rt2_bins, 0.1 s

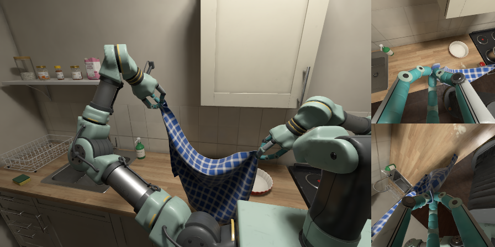R 405 31 423, 17 54 -83, -94 -16 -30, 1, tips 0 -8 148, 4 5 148, -10 6 149. L 409 438 623, 69 -19 -70, 13 -91 38, 4, tips 0 6 147, 11 -6 147, -9 -7 147. Camera -209 175 786, 90 23 -37, 23 -97 -3

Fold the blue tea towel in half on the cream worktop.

0 124 126 136 117 122 126 236 128 128 128 128 128 128 128 128 128 124 140 116 120 133 137 251 128 128 128 128 128 128 128 128 128
